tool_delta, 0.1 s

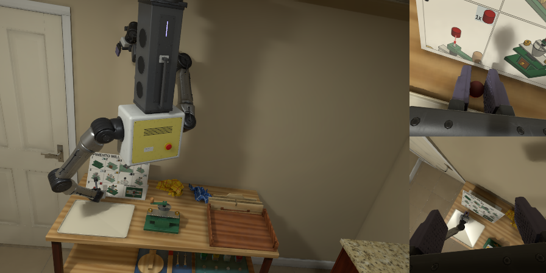R -432 318 1729, -36 81 46, 75 -4 66, 94. L -538 1260 1562, -18 56 81, 98 0 21, 21. Base. Camera 1315, 7 42 91, 99 -16 0

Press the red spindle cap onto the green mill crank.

R500500500 L506500496500500500479 B500500500
